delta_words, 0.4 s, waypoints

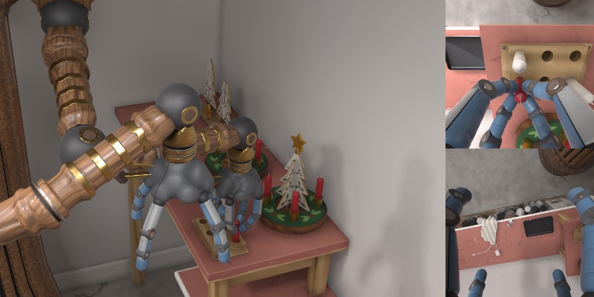R -61 804 1024, 0 100 0, 57 0 82, 195, tips 0 -110 179, 109 0 179, 0 109 179, -109 0 179. L 73 1068 1406, 0 100 0, -92 0 39, 17, tips 0 19 180, 17 0 180, 0 -17 180, -19 0 180. Base. Camera 1147, 2 51 86, 100 -3 0

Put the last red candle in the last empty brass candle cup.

R right 0 tipaway 0 L up 10 tipaway 0 close 16t500488493i481500489m500519488r518500489 B500500500
